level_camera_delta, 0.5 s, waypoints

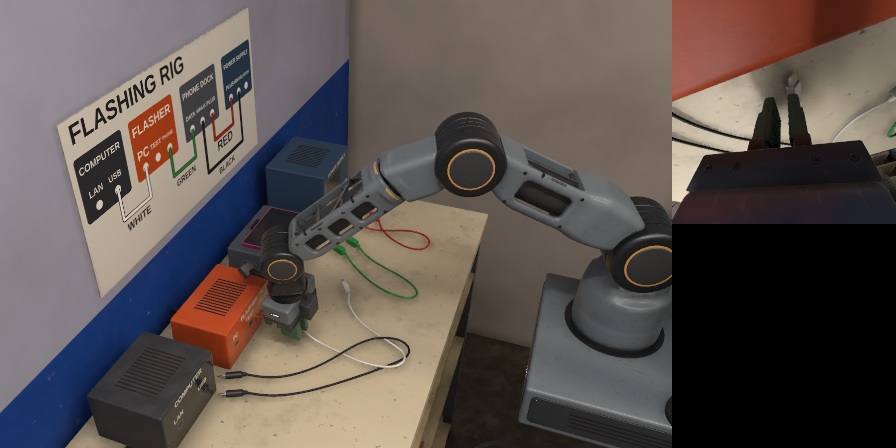R -72 842 891, 7 99 14, 45 -16 88, 13. Base. Camera 871, 0 57 82, 100 0 0

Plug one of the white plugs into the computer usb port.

R501507502498500501499 B500500500
